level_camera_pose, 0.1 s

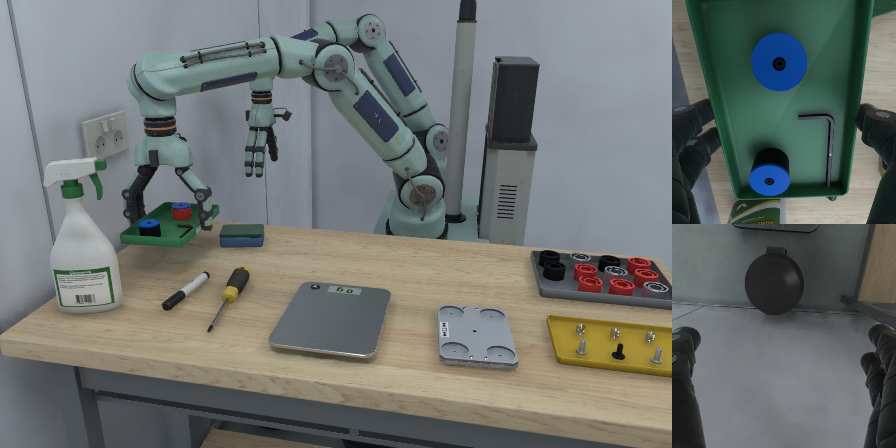R -212 426 1633, 0 100 0, -21 0 -98, 152, tips 0 -92 177, 15 90 178, -15 90 178. L -337 401 1080, 0 100 0, 99 0 -17, 124, tips 0 76 176, 15 -70 178, -15 -70 178. Camera 496, 0 36 93, 100 0 0
R447606658500600500479500402152t500500500i500500500m500500500 L416600520500600500599500483124t500500500i500500500m500500500

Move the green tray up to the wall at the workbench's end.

L411601520500600500598500481109t500477502i500519501m500519501
